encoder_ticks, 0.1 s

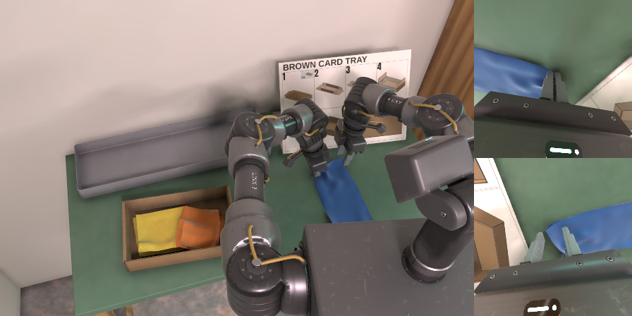R joints 87 -5 -122 44 -62 25 43, 632 -68 44, -4 8 -100, -98 -20 3, 36. L joints 82 2 -110 61 -57 7 73, 599 21 16, 4 -20 -98, 98 21 -1, 3. Torso joints 808. Base. Camera -242 295 1203, 61 -2 -79, -6 -100 -2
3037,1996,659,2549,1342,2328,2542,36,2982,2072,791,2738,1404,2126,2884,3,808,0,0,2048

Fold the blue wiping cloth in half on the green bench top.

3020,1962,630,2484,1348,2362,2526,39,2976,2086,797,2750,1420,2118,2880,0,808,0,0,2048
